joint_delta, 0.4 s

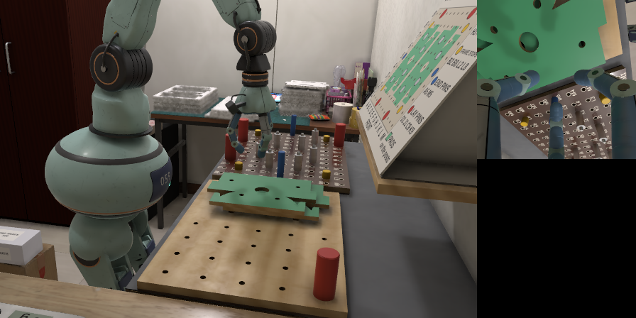R joints 15 12 129 5 34 -144, 362 -88 1008, 4 2 -100, -57 82 0, 48, tips 0 -32 146, 28 16 146, -28 16 146. Torso joints 320. Base. Camera 500 -1054 1311, -17 93 -32, 98 19 3

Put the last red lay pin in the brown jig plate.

R603582372505543401499t500500500i500500500m500500500
